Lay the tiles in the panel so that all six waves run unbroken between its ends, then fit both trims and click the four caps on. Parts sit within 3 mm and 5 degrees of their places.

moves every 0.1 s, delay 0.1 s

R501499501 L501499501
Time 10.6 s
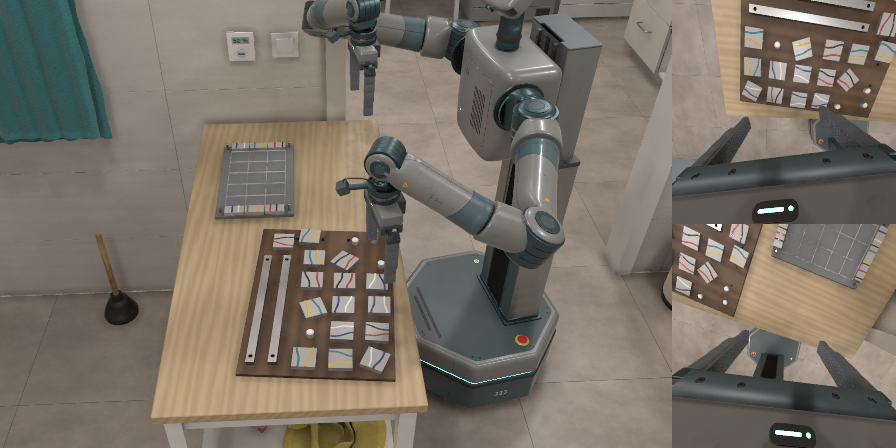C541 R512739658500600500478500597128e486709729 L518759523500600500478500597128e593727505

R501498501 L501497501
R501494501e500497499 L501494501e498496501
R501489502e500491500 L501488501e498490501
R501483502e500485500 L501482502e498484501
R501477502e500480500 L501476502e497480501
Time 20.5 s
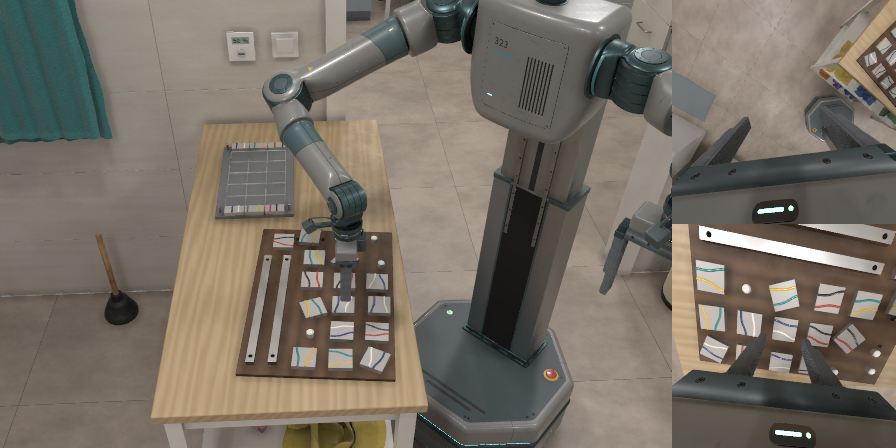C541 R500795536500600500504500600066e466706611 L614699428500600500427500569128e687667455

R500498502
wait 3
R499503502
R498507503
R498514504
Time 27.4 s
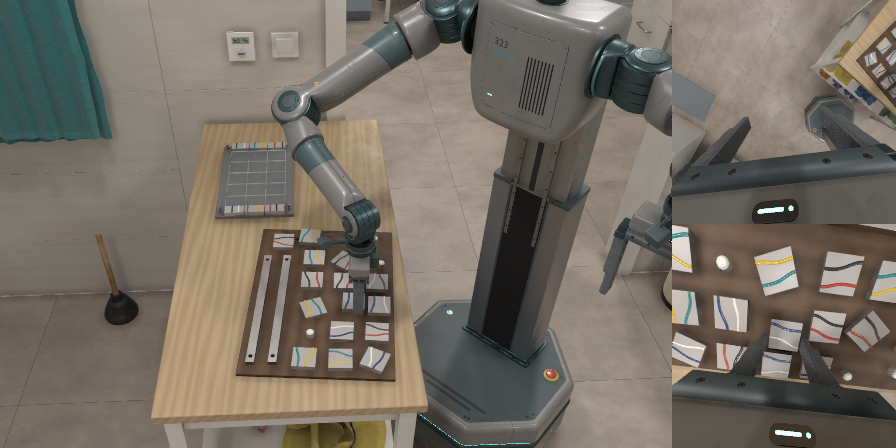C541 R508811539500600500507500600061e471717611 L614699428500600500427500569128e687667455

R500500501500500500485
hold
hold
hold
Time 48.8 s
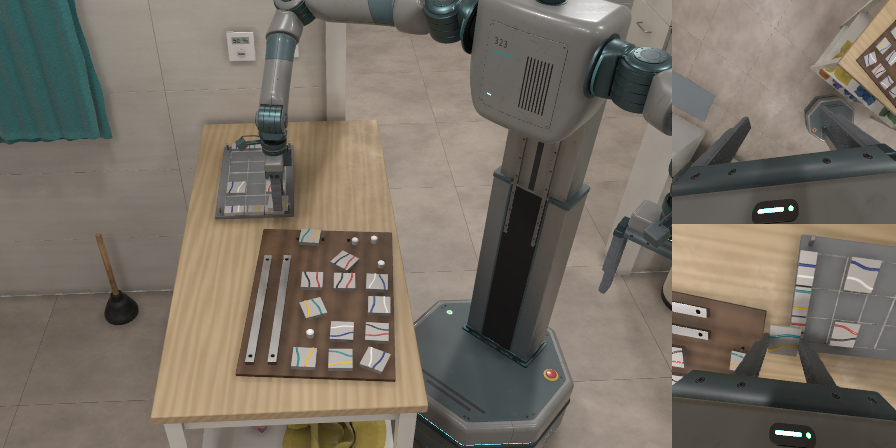C541 R452799627501600499500501600054e471681693 L614699429500600500427500569128e686667455

R464503566500498501500
R471505553500498501500
R479510535
R486513521
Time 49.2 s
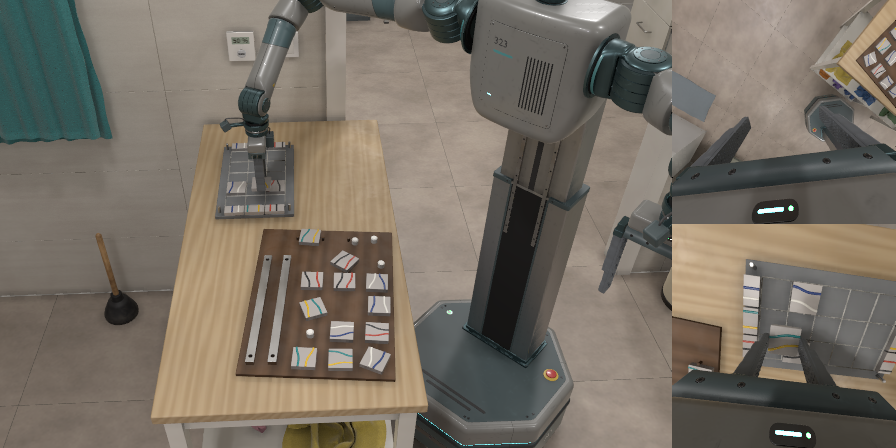C541 R440801650500600499497501600054e477677703 L614699429500600500427500569128e686667455

R493512509
R498507503
hold
hold
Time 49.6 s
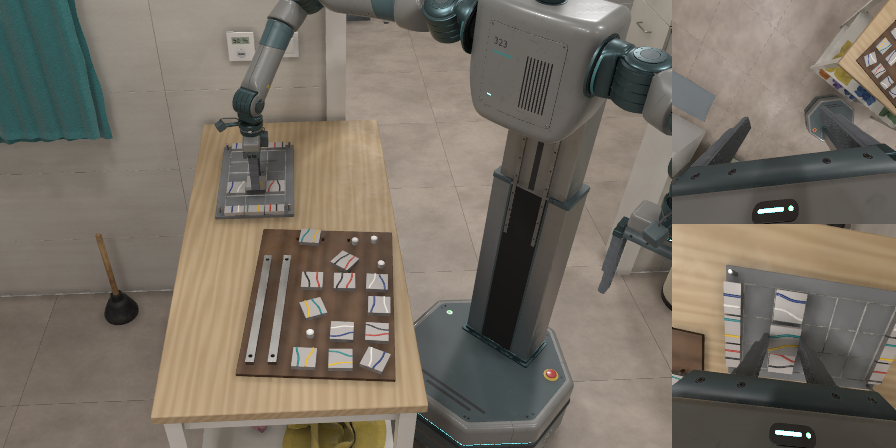C541 R436805655500600500497500600054e476678702 L614699428500600500427500569128e686667455

R501499500500500500500
hold
hold
hold
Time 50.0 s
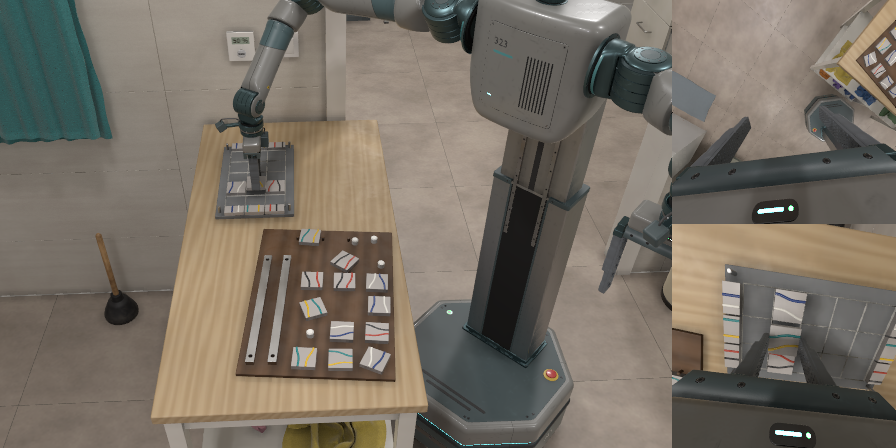C541 R436805655500600500497500600054e476678702 L614699429500600500427500569128e686667455

hold
hold
hold
R502498500
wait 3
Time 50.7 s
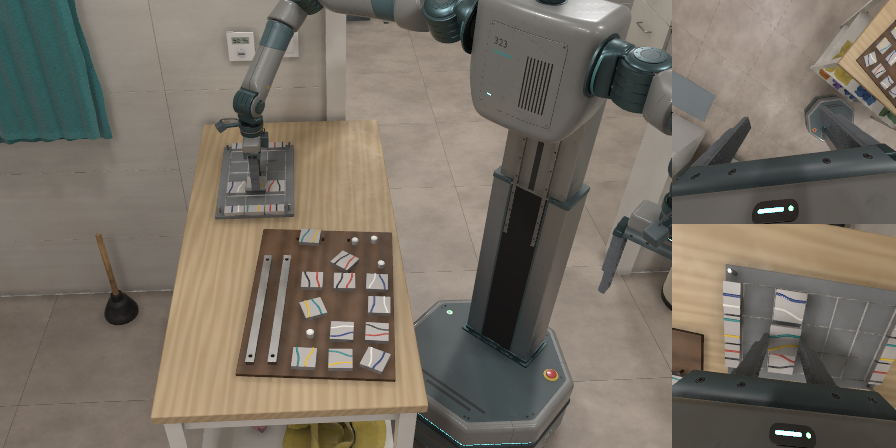C541 R436805655500600500497500600054e476678702 L614699429500600500427500569128e686667455

R500502501
R500506502
R500509501
R500510500
R499508499
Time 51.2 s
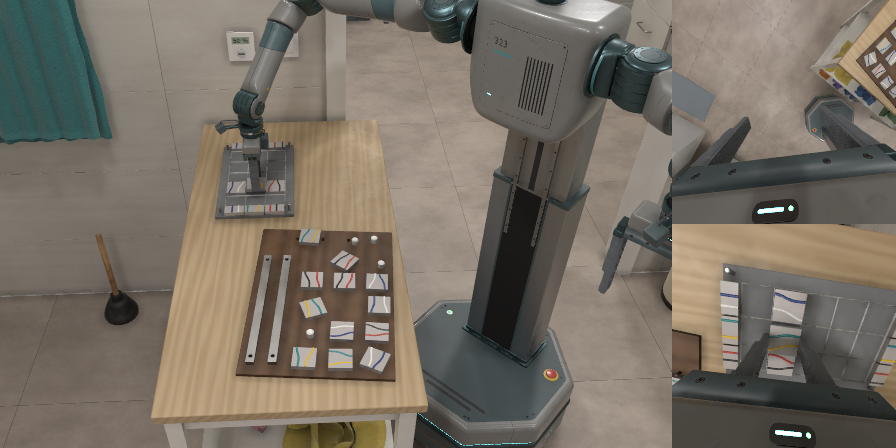C541 R436807655500600500497500600054e476679701 L614699429500600500427500569128e686667455

R499506500
hold
R501500500500500500514
R501499500500500500508
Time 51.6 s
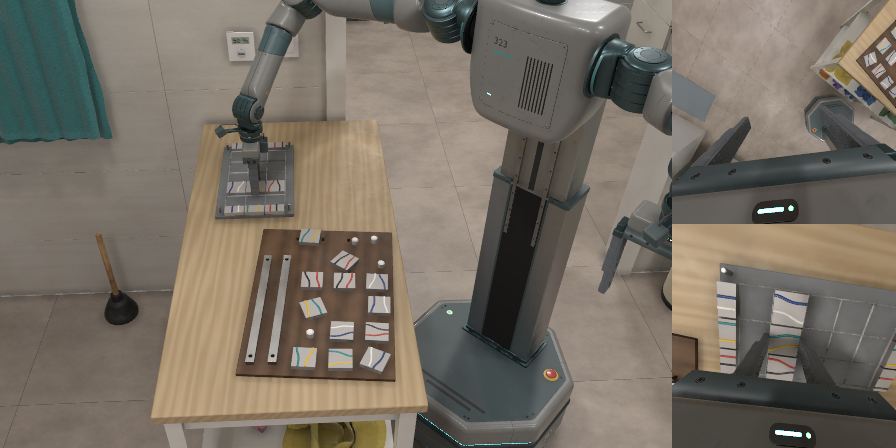C541 R435809655500600500497500600054e475681699 L614699429500600500427500569128e686667455

hold
R501499500
hold
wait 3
R502493501
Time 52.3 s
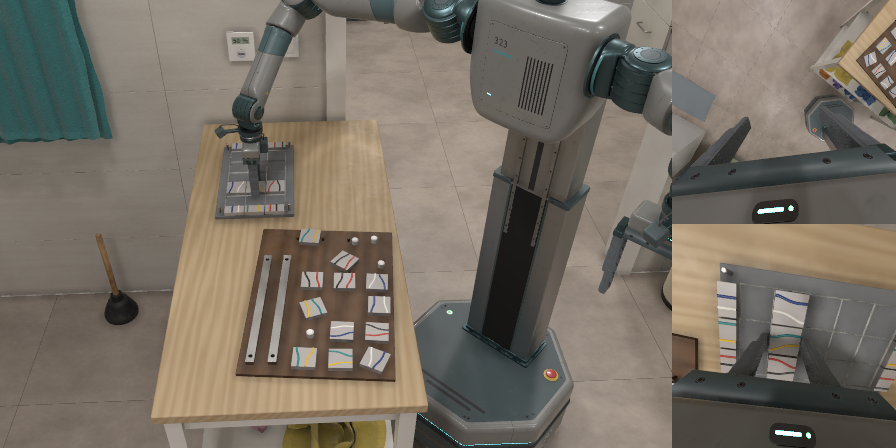C541 R435809655500600500497500600062e475681699 L614699429500600500427500569128e686667455

R502487501500500500504
R503478497
R506475489
R513479472
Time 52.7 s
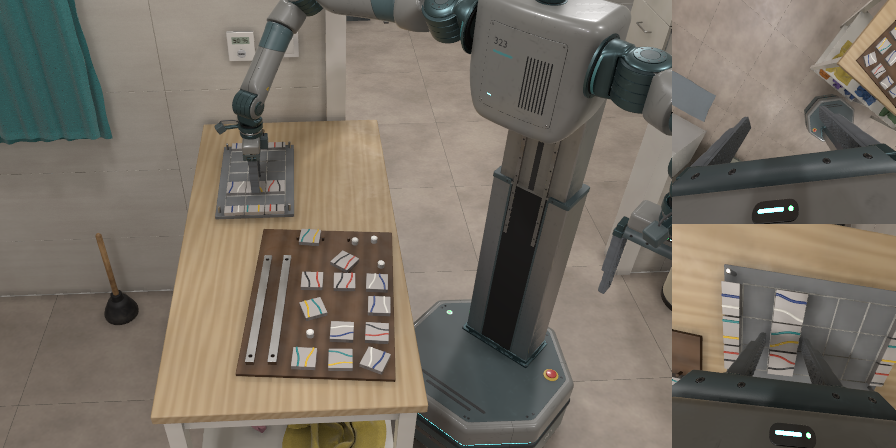C541 R436805654500600500497500600066e476679701 L614699429500600500427500569128e686667455

R520486455500501500500
R527494439e484510474
R531498428500502500500
R533499424
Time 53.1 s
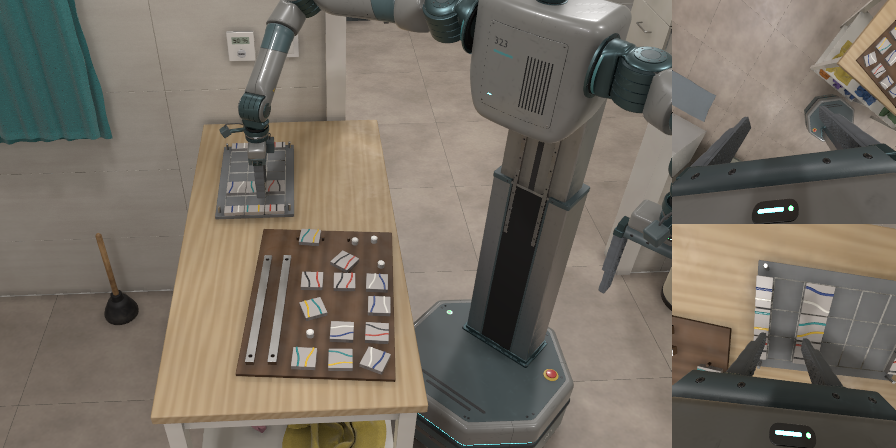C541 R442801639500600500498500600066e474679699 L614699429500600500427500569128e686667455

R534499423
R535499425500501500500
R536498425499502500500
R537498425
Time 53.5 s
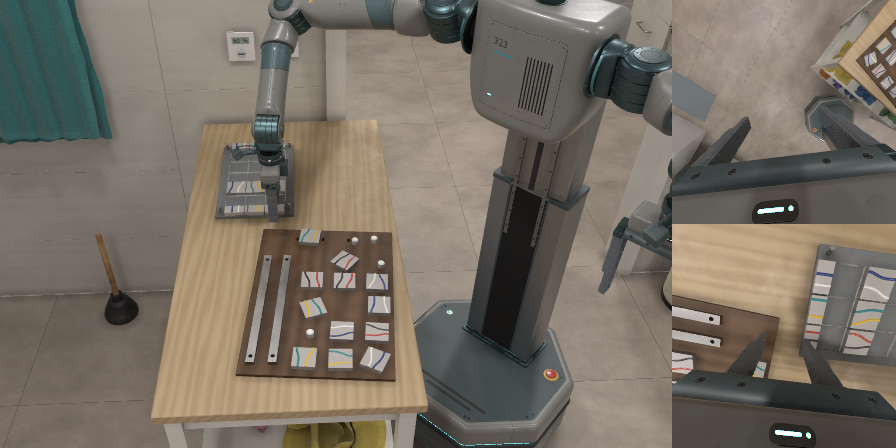C541 R452801615500600500499500600066e467686684 L614699428500600500427500569128e686667455

R537498424499502500500e484520437
R536498423
R535498423500502500500
R535498423
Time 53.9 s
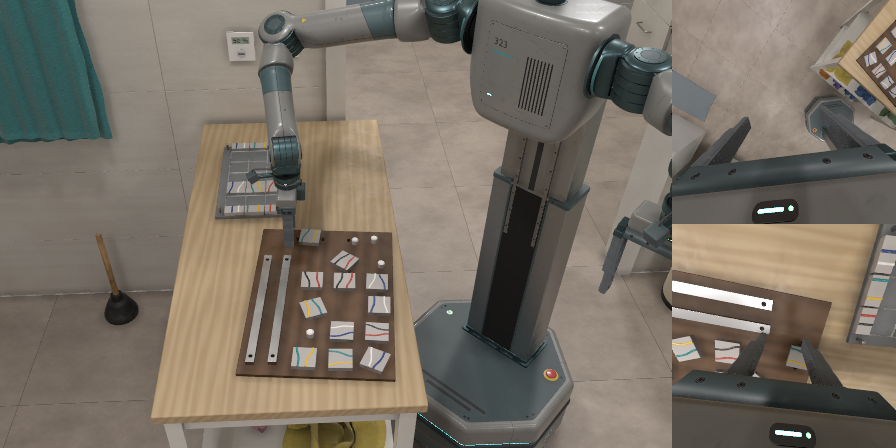C541 R465800586500600500502500600066e461693664 L614699428500600500427500569128e686667455

R535499424
R537499426500501500500
R539499428499502500500
R539499425499502500500e513515423
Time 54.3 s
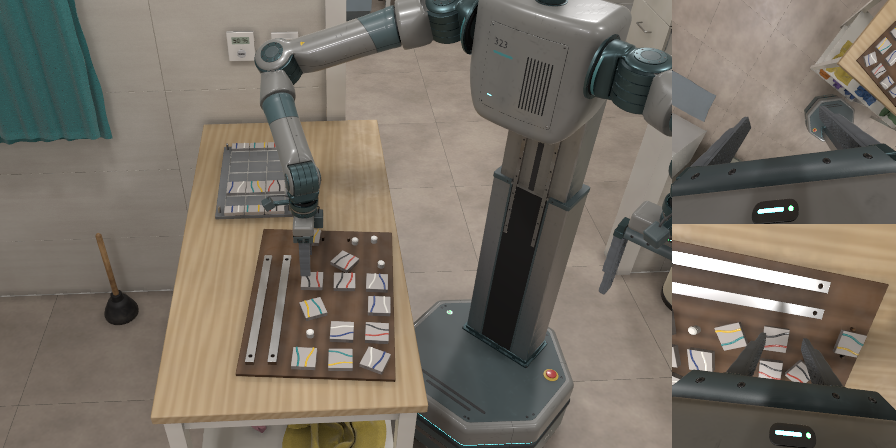C541 R477800559500600501503499600066e460700640 L614699428500600500427500569128e686667455

R538500423e518513420
R536501422500501500500e523510419
R535501426500501500500e528512425
R530500437499502500500e527509437
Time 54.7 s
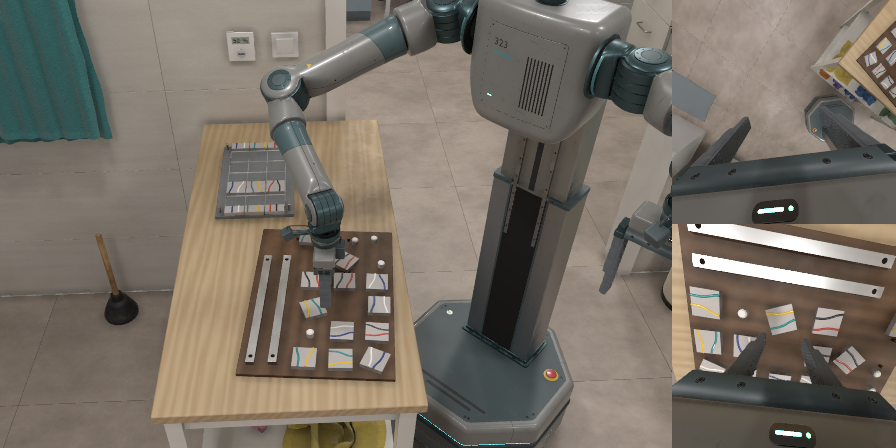C541 R489801533500600501505499600066e465704613 L614699428500600500427500569128e686667455

R525500451
R516502470
R509504484
R503505494
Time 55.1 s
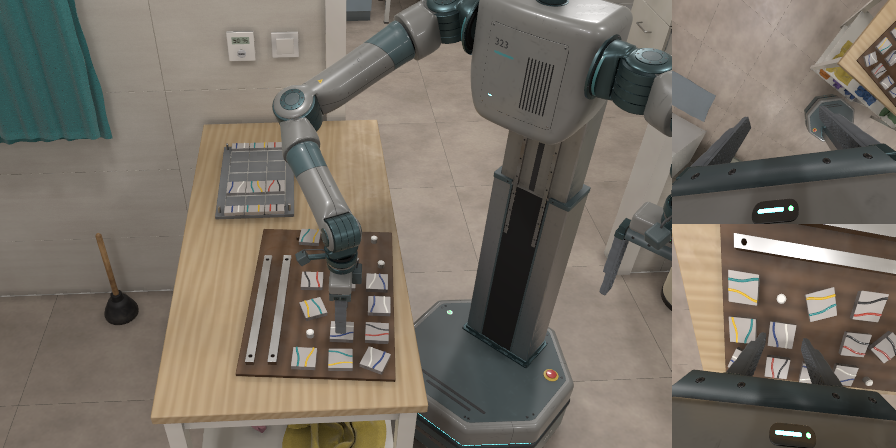C541 R497801517500600501507499600066e473707595 L614699428500600500427500569128e687667455

hold
R499502501
hold
hold
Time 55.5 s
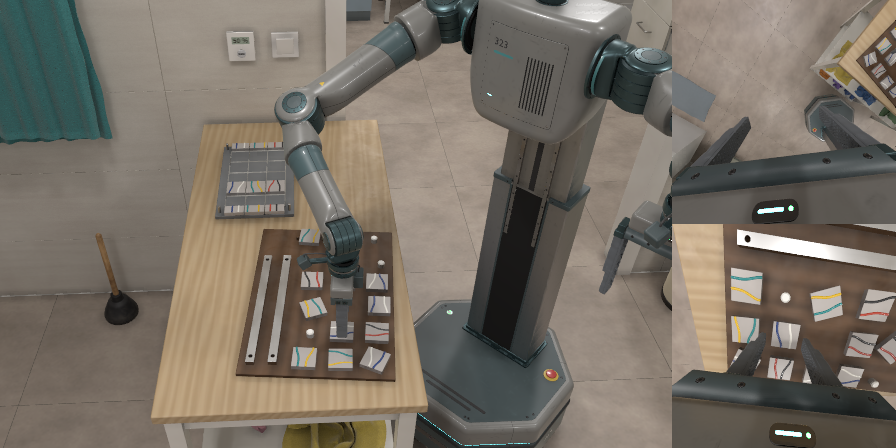C541 R497803515500600500507500600066e474708593 L614699428500600500427500569128e686667455

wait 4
R500499502
hold
R499499502
hold
hold
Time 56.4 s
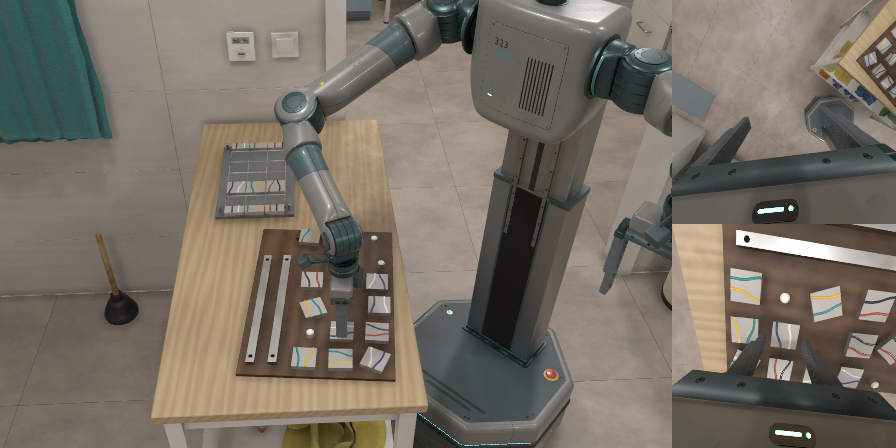C541 R497803515500600500507500600066e474708593 L614699428500600500427500569128e687667455

hold
R500504502
R500510502
R500515503
R500517502
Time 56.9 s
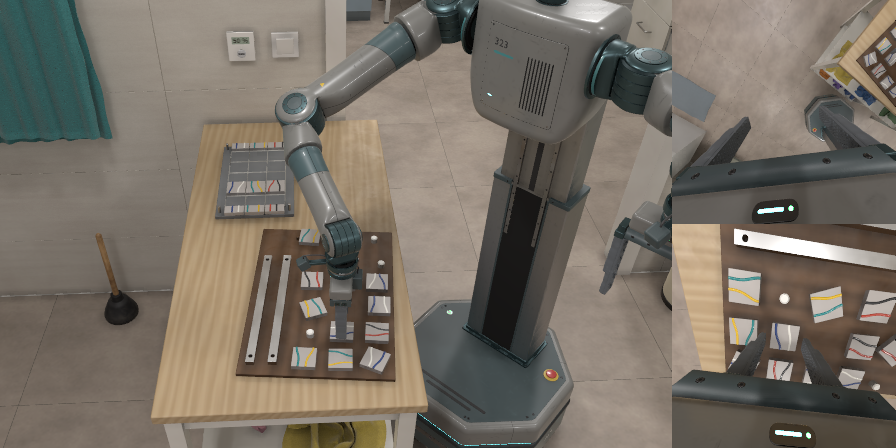C541 R497805516500600500507500600066e474709593 L614699428500600500427500569128e686667455

R500514501
R500511501
R501506501
R501504501
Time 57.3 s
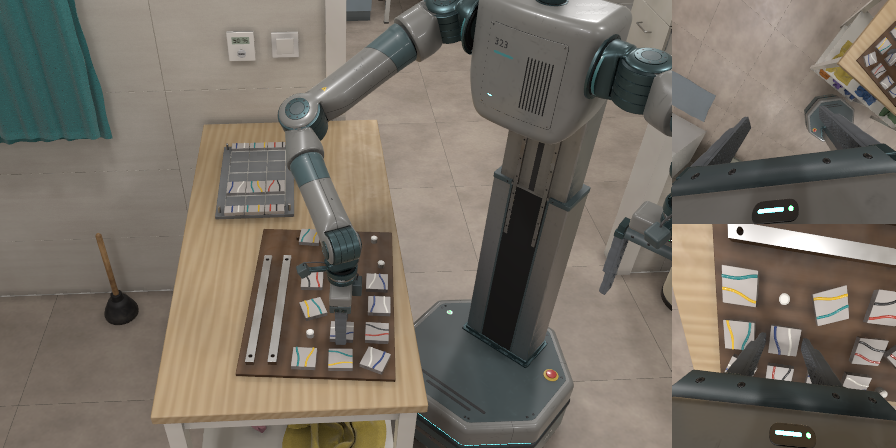C541 R497810516500600500507500600066e476712593 L614699428500600500427500569128e686667455

hold
hold
hold
R500499502500500500480
hold
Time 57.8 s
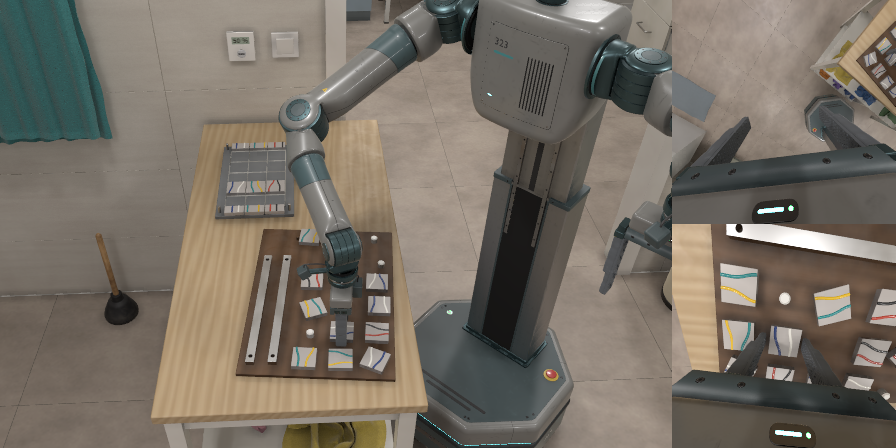C541 R497811515500600500507500600066e476712593 L614699428500600500427500569128e686667455

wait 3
R500499501
hold
hold
R500493502
R500486503
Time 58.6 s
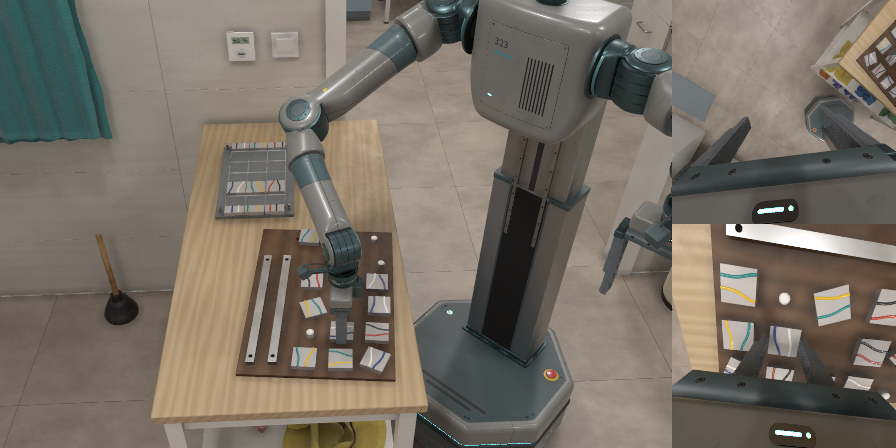C541 R497811516500600500507500600054e476712593 L614699428500600500427500569128e686667455

R497475508500502500500
R493468515500505500500
R482470531500511500500
R472479547500516500500
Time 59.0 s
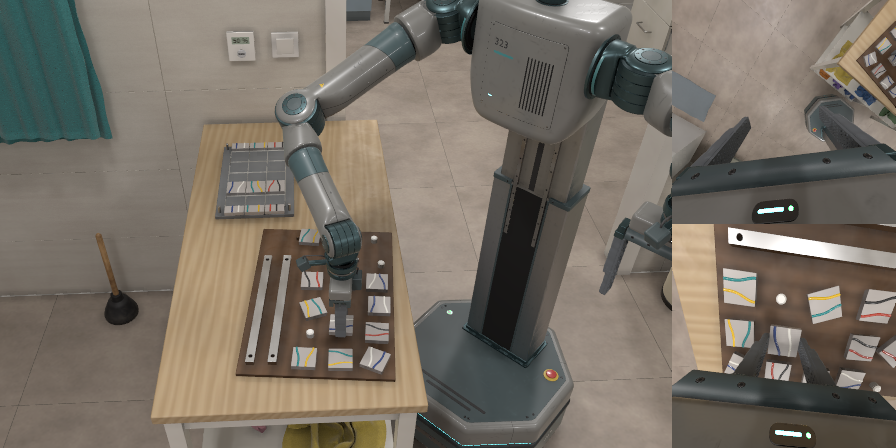C541 R496804517500600500509500600054e473709595 L614699428500600500427500569128e686667455

R461491564500520500500
R454497574500523500500
R452499578500525499500
R453499577501525499500
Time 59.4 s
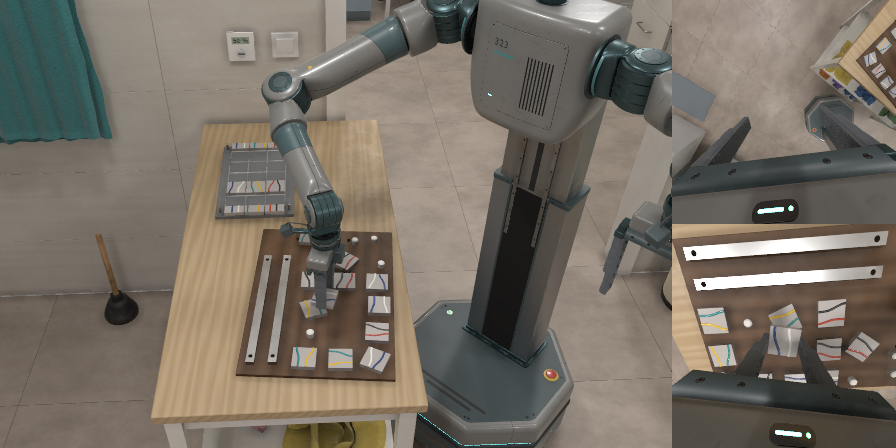C541 R485799536499600499530501595054e465705615 L614699428500600500427500569128e686667455

R454498574501525500500
R455499574501525500500
R455500574500526500500
R455500575500526500500e501483566
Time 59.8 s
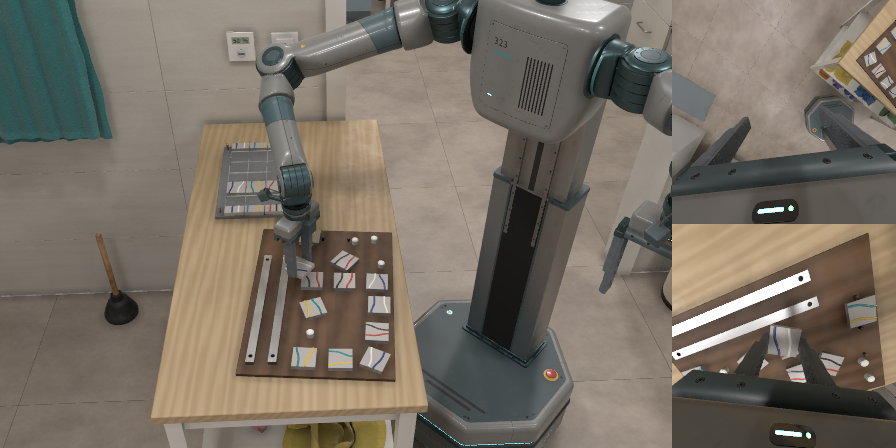C541 R469799562500600500557500582054e461702641 L614699428500600500427500569128e687667455

R455499576500525500500e504481563
R453498577500525500500e506478559
R453497575500525500500e509481555
R454498573501525500500e510482548
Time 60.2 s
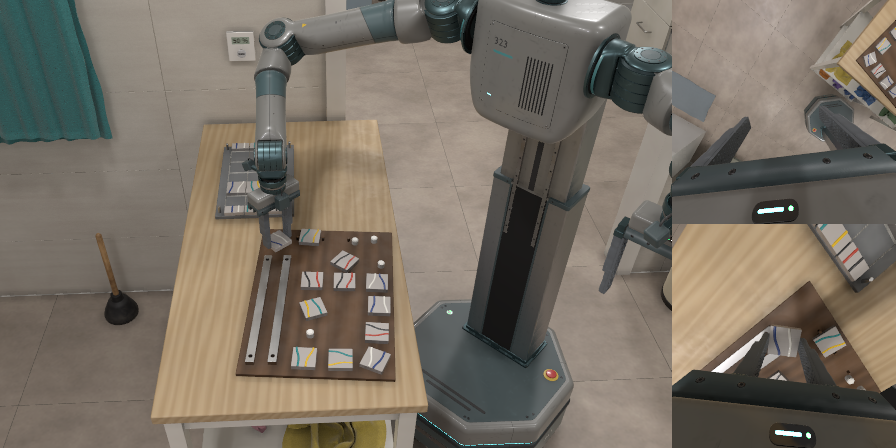C541 R454799587500600500579500562054e462695664 L614699428500600500427500569128e687667455

R455498572501525501500
R454498572500525501500
R455499572500525501500
R456500571500524501500
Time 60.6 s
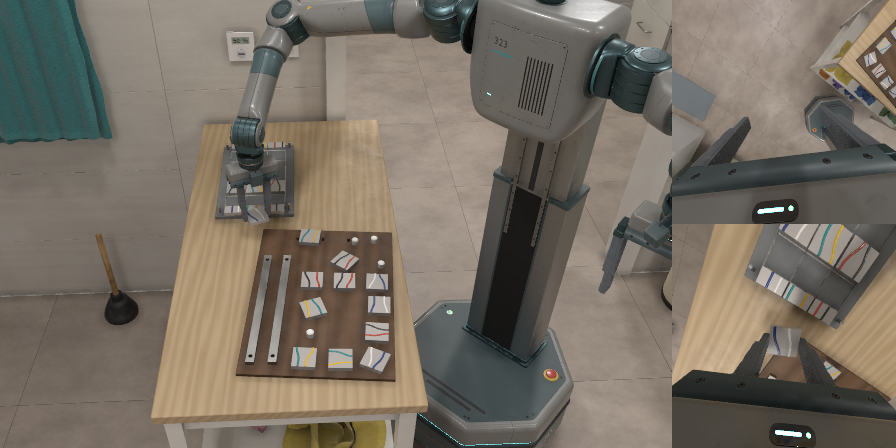C541 R438799612500600500593500535054e466689681 L614699428500600500427500569128e686667455

R463503564500521501500
R470507554500517501500
R480511536500512501500
R487513521501507500500
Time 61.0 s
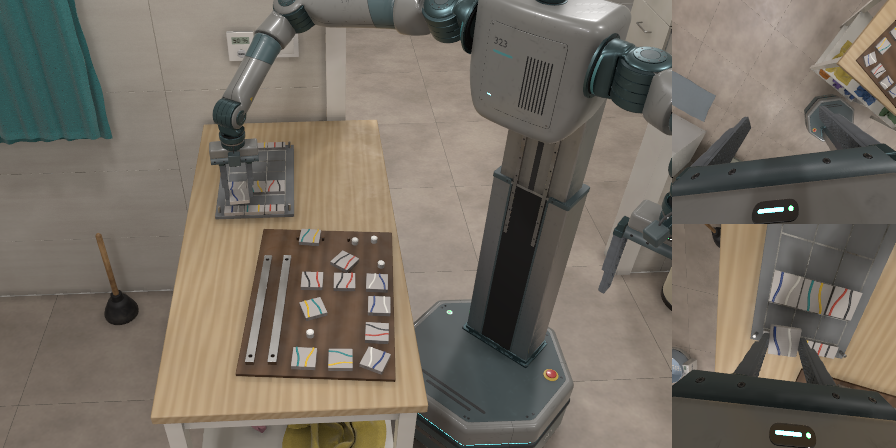C541 R426800633500600500599500512054e470686690 L614699429500600500427500569128e686667455

R494510509501503500500
R498507504
hold
hold
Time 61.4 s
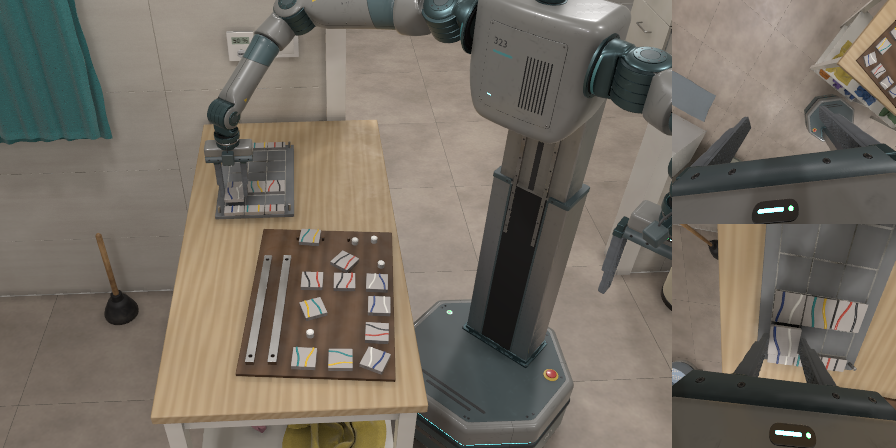C541 R421805640500600501600500504054e470687689 L614699428500600500427500569128e686667455

hold
hold
hold
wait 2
R501498499
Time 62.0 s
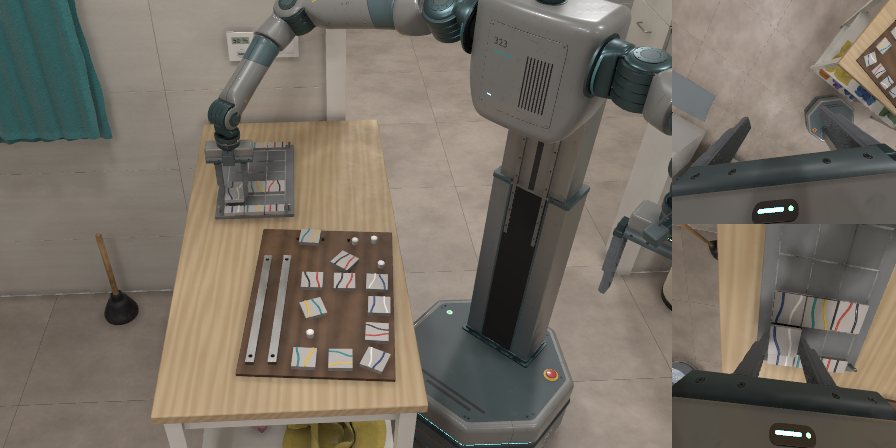C541 R421805640500600501600500504054e470687690 L614699429500600500427500569128e686667455

R502498499
hold
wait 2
R500502500499501500500
R500506501
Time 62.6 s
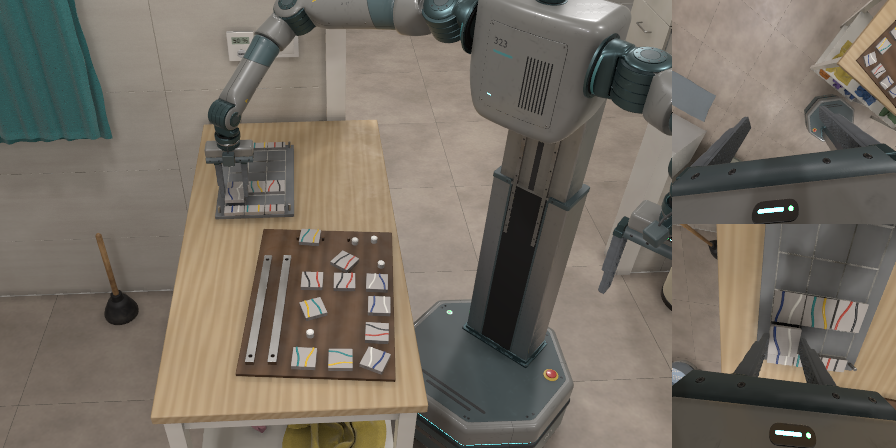C541 R422805640500600501600500504054e470687689 L614699429500600500427500569128e686667455

R500510501
R501511501
R501509501
R501506500
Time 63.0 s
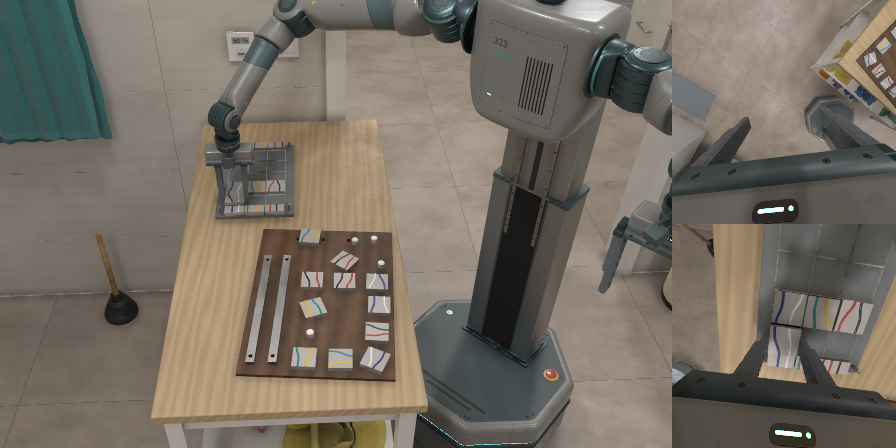C541 R421807640500600500600500503054e470689688 L614699429500600500427500569128e686667455

R501503501
R501501501500500500515
R501499501500500500508
hold
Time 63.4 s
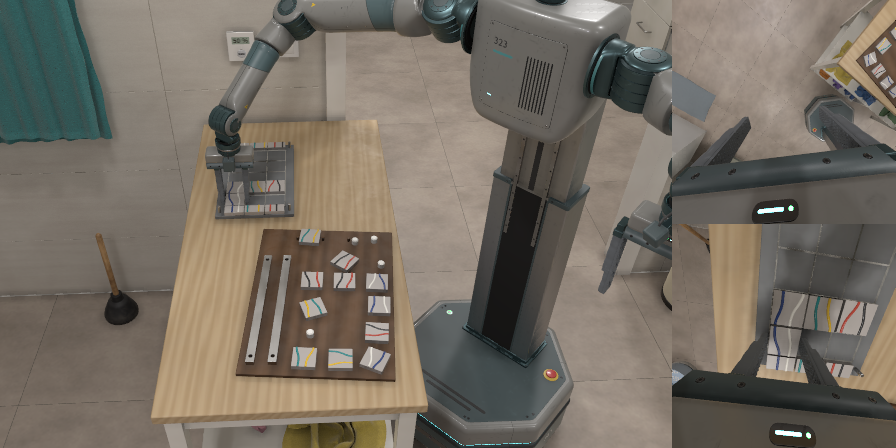C541 R421810640500600500600500503070e470690688 L614699429500600500427500569128e686667455

hold
hold
hold
R500493500
R500487500
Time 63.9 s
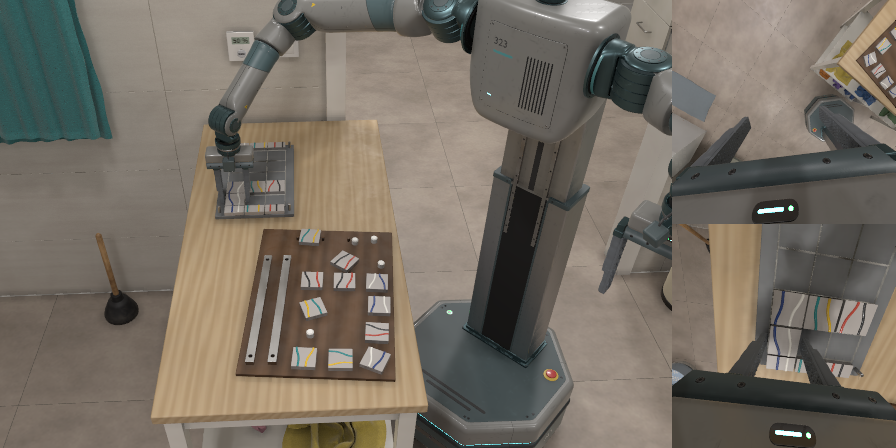C541 R421810640500600500600500503062e470690688 L614699429500600500427500569128e686667455

R502478497500501500500
R507474491500503500504
R516478476500508500500
R524485460500513500500e494498489
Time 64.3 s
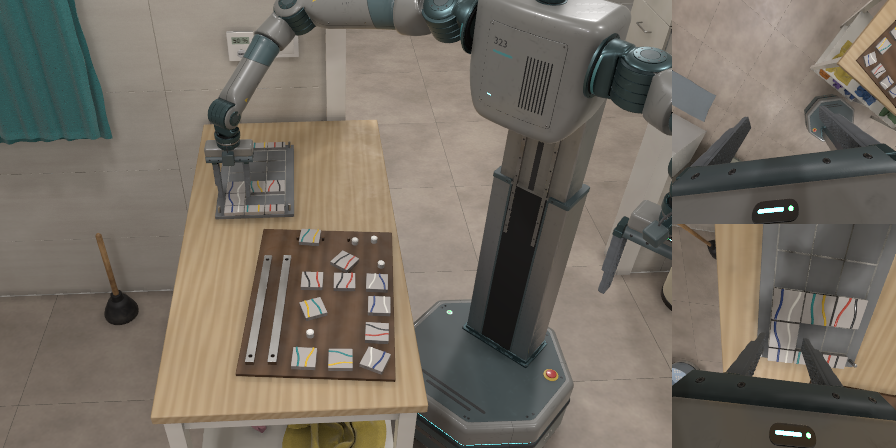C541 R422803638500600500600500501066e470687690 L614699429500600500427500569128e686667455

R531492444500518500500
R535496434500521500500
R539497429500523500500
R541498427500523500500
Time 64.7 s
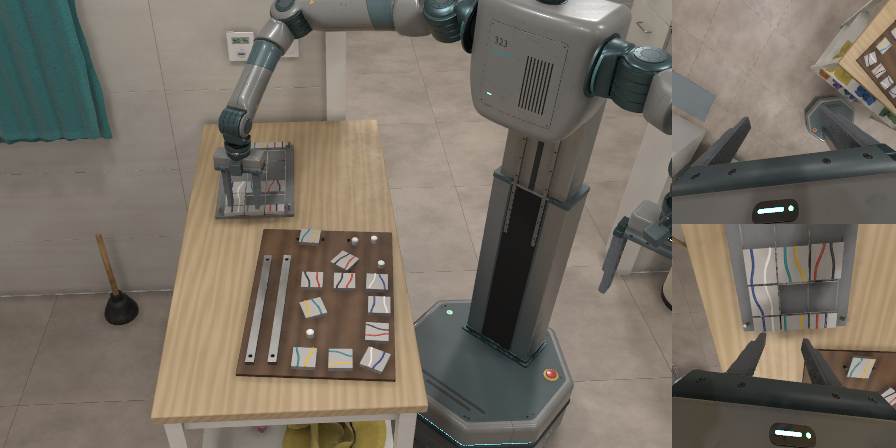C541 R432800619500600500598500480066e468688685 L614699428500600500427500569128e686667455

R541499426500524500500
R540501425500524500500e488522446
R539502424500524500500e490523442
R539501424500524500500e492522438
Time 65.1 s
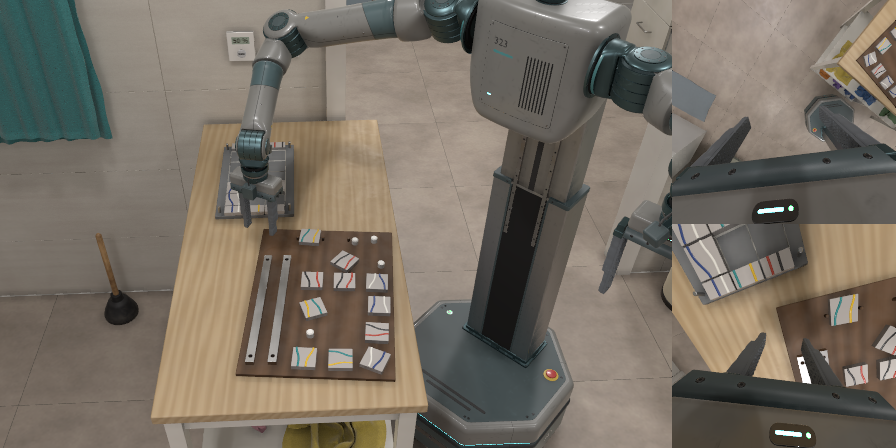C541 R445800594500600500589500454066e464695671 L614699429500600500427500569128e686667455

R539499426500524500500e496522437
R539497427500524500500e499521437
R539497428499524500500e503521435
R539499428499524500500e506520433
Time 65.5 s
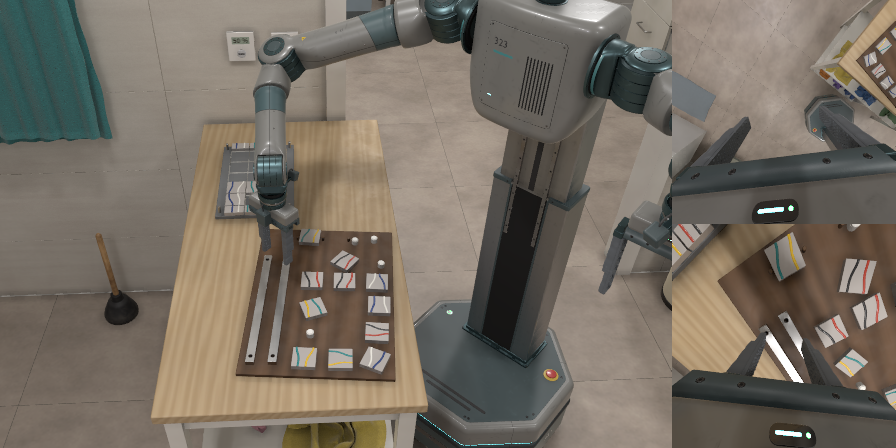C541 R458800568500600501572501431066e461702650 L614699428500600500427500569128e686667455

R540498426499524500500
R540498425500524500500
R540498425500524500500
R539500427500524500500
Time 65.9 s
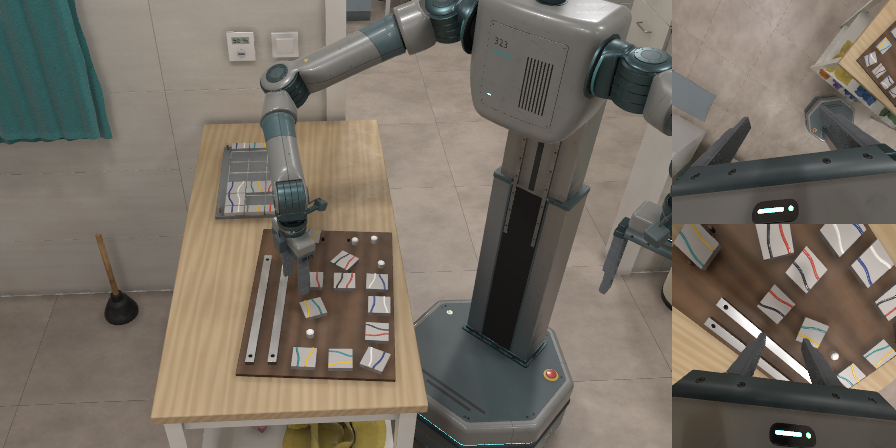C541 R471800542500600501549500413066e464708627 L614699428500600500427500569128e686667455

R539501428499524501500
R540501429499524501500
R541500430499523501500
R540499433499522500500
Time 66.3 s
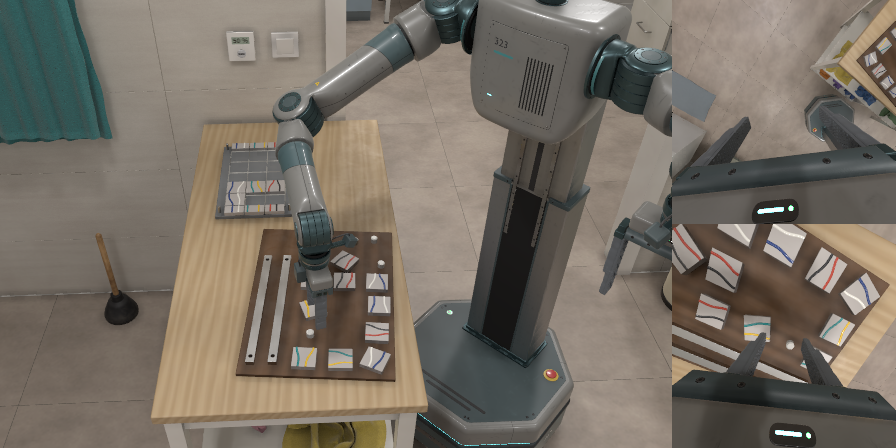C541 R482801520500600501526501403066e473714602 L614699428500600500427500569128e687667455

R534500443499519500500
R526501455499515501500
R516503472499510501500
R508504485
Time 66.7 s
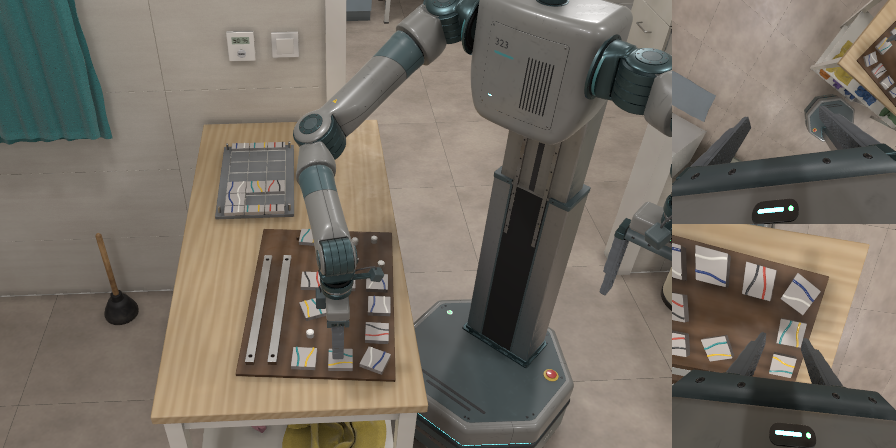C541 R495801497500600501501501400066e485716582 L614699428500600500427500569128e686667455

R502504496
hold
R500501501500500500500
hold
